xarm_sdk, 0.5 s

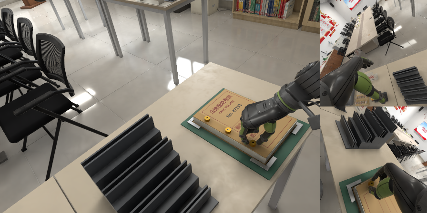R 329 -292 51, 0 1 -100, 93 38 0, 7, tips 15 33 124, 15 65 125, 6 45 64, -10 43 56, -21 42 51. L 515 29 541, 0 0 -100, -100 0 0, 96, tips 15 12 123, 21 -106 124, 4 -106 125, -13 -107 122, -28 -104 102. Camera 270 132 567, 49 -57 -66, -83 -53 -16
right.set_servo_cartesian([328.6, -292.0, 50.6, 179.7, -0.3, 112.1])
right.set_gripper_position(64)
right.move_thumb(15.0, 32.6, 123.8)
right.move_index(15.2, 64.7, 125.5)
right.move_middle(6.2, 45.0, 63.8)
right.move_ring(-10.3, 42.7, 56.4)
right.move_little(-21.1, 41.8, 51.4)
left.set_servo_cartesian([514.8, 29.3, 540.5, 179.9, 0.1, -90.0])
left.set_gripper_position(850)
left.move_thumb(15.0, 12.0, 123.1)
left.move_index(21.1, -105.6, 124.2)
left.move_middle(4.0, -106.2, 125.3)
left.move_ring(-12.6, -106.9, 121.5)
left.move_little(-28.2, -104.4, 102.2)

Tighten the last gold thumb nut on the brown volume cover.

right.set_servo_cartesian([329.4, -291.6, 50.2, 179.7, -0.3, 112.1])
right.set_gripper_position(104)
right.move_thumb(15.3, 28.9, 124.4)
right.move_index(15.3, 64.8, 125.4)
right.move_middle(6.2, 44.0, 71.5)
right.move_ring(-10.2, 40.4, 62.5)
right.move_little(-21.1, 39.6, 56.6)
left.set_servo_cartesian([515.0, 29.3, 540.4, 179.9, 0.1, -90.0])
